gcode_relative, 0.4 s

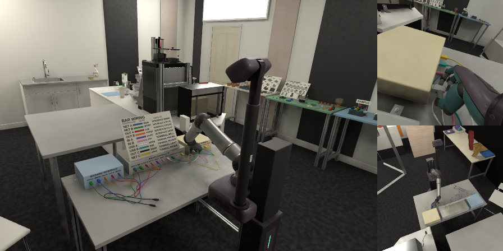R 710 -213 35, 39 -7 -92, -11 -99 2, 4, tips 16 33 107, 20 59 109, 7 45 63, -10 43 55, -22 42 51. Base. Camera -609 924 901, 73 -59 -34, -62 -79 4

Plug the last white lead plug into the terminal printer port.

G91 G1 X0.0 Y-0.1 Z-0.9 A-0.1 B0.2 C-0.2 S0.0
M100 (base) -0.3 0.0 0.0
